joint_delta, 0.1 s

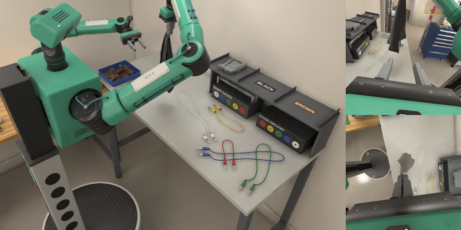R joints 119 24 -85 81 121 -98 -24, 570 -44 1312, -2 22 -98, 100 -1 -2, 2. L joints 82 65 -81 100 158 -62 -79, 558 210 1136, -9 -96 -26, -100 9 1, 50. Torso joints 641. Base. Camera -231 -1060 1891, 48 60 -64, 78 -63 0

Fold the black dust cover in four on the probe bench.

R506488492491496482495498 L366478593484534498433500 T501
